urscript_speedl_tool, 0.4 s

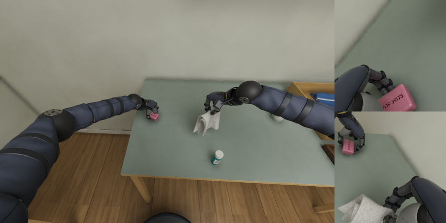R 199 495 431, 0 100 0, -45 0 89, 3, tips 12 40 123, 23 57 125, 7 58 125, -10 43 56, -22 42 51. L -89 657 550, 0 100 0, -49 0 -87, 40, tips 15 -18 124, 23 -73 125, 6 -73 125, -10 -41 58, -21 -40 53. Base. Head 0 49. Camera 677, 0 75 66, 100 0 0

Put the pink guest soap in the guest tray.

speedl(in_tool([0.000, 0.000, 0.000, 0.00, 0.00, 0.00]), a=5) # right
rq_move(255) # right
set_thumb([0.000, 0.000, 0.000]) # right
set_index([0.000, 0.000, 0.000]) # right
set_middle([0.000, 0.000, 0.000]) # right
set_ring([0.000, 0.000, 0.000]) # right
set_little([0.000, 0.000, 0.000]) # right
speedl(in_tool([0.000, 0.002, -0.038, 0.00, 0.00, 0.00]), a=5) # left
rq_move(188) # left
set_thumb([0.000, 0.000, 0.000]) # left
set_index([0.000, 0.000, 0.000]) # left
set_middle([0.000, 0.000, 0.000]) # left
set_ring([-0.001, -0.002, -0.002]) # left
set_little([-0.001, -0.002, -0.003]) # left
set_base([0.000, 0.000, 0.000])
set_head([0.00, 0.00])
